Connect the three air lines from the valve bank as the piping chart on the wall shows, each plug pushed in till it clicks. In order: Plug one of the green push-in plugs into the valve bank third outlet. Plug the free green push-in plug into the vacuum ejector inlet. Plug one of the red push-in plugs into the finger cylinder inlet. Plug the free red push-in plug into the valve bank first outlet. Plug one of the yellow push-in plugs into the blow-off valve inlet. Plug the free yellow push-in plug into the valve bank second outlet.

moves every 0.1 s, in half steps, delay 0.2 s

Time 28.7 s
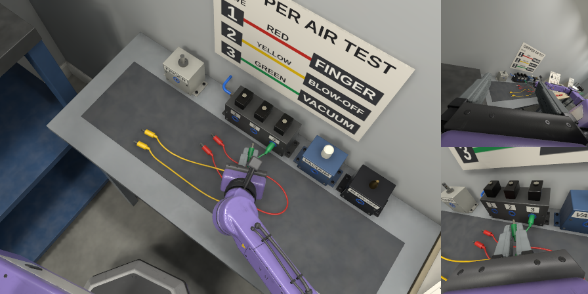C568 R517734340523552582596500473013e545693222 L341661356593507537537470412094e352619294

R614514424495544503500
R601522456495534503500
R585528484497524501500
R563530508497514501500
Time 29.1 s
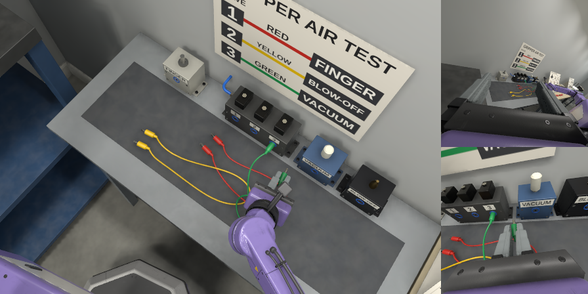C568 R536736325542555572586500450013e543692208 L341661355593507537537470412094e353619294

R542526518
R524516516
hold
hold
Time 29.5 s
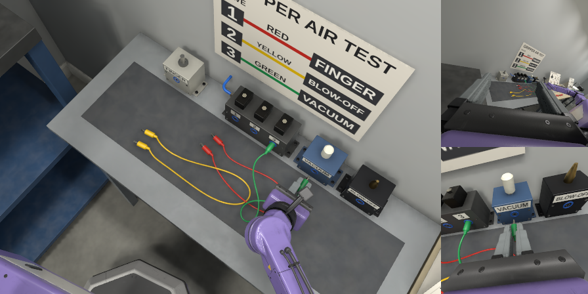C568 R547740324549556567581500441013e543692208 L341661356593507537538470412094e353619294

hold
hold
hold
R504500508
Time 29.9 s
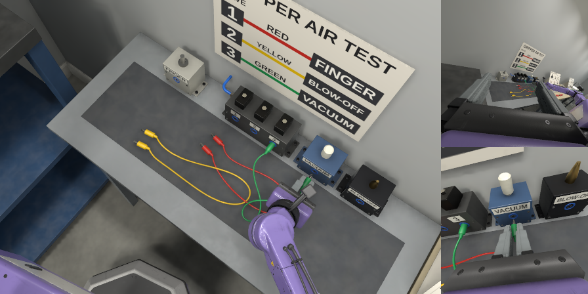C568 R549741325549556566580500440013e544692209 L341661356593507537538470412094e353619294

R510500514
R516500522
R519500525501502498500
R515500520
hold
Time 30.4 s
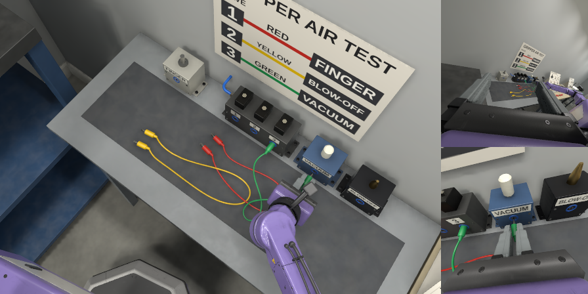C568 R550741326549556566580500440013e544692211 L341661355593507537538470412094e353619294

hold
hold
hold
hold
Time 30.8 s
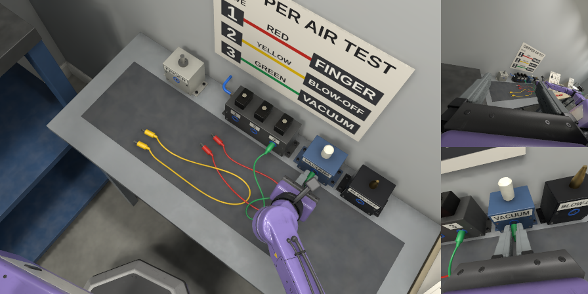C568 R552741328550556566580500440013e544692213 L341661355593507537538470412094e353619294

R504500506
R508500509e499508502
R511500512503500499500
R514500515
R513500517
R515500518
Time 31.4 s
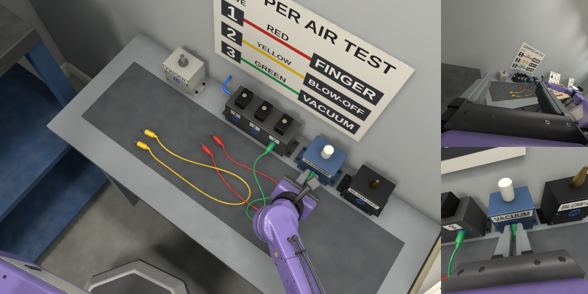C568 R552741329550556566580500440013e544693213 L341661355593507537537470412094e353619294

hold
R509500511
R503500503
R499500497500500500500
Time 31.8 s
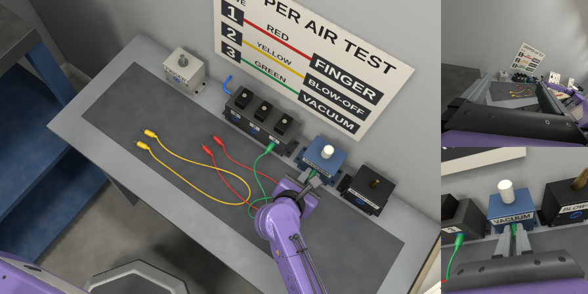C568 R553741330550556566580500440013e544693214 L341661355593507537537470412094e353619294

R497500497
hold
hold
hold
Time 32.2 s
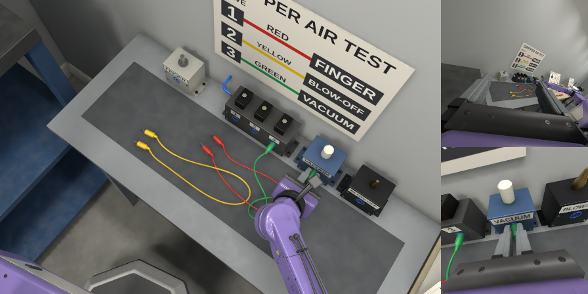C568 R553741330550556566580500440013e544693214 L341661356593507537538470412094e353619294

hold
R497500497499498502517
hold
hold
R498498499500500500500
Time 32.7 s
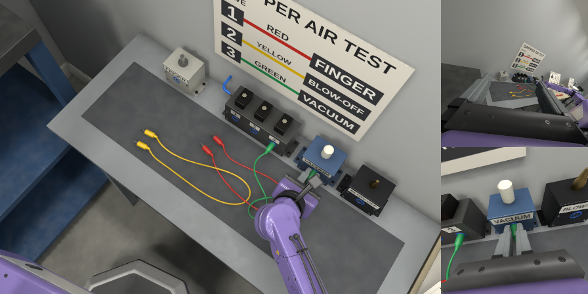C568 R553741330550556566580500440027e544693213 L341661356593507537538470412094e353619294

R500496500
R496490494
R485478487500498500500
R465460478500490500500
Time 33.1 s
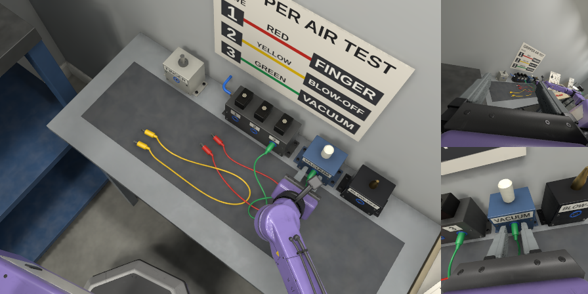C568 R552741329549556566580500440030e544693213 L341661356593507537538470412094e353619294

R445448475500478500500
R434454489500466500500
R429470504500456500500
R430486519500450500500
